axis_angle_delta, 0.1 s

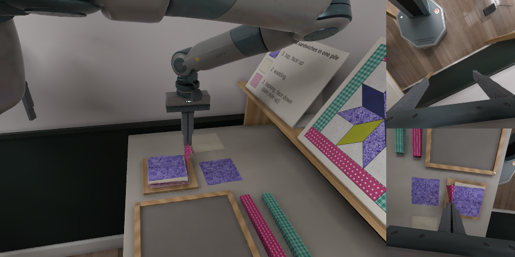R 463 -317 140, 0 0 -100, -31 95 0, 2. L 443 276 193, 0 0 -100, 0 100 0, 128. Base. Camera -222 -438 598, 85 13 -51, 15 -99 1

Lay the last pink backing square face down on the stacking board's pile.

right position: 0.0 0.1 -0.1; rotation: 0.16 -0.67 0.73 0.3; gripper: 0.0
left position: 0.0 0.0 0.0; rotation: -0.14 -0.99 0.01 0.1
base: 0.0 0.0 0.0
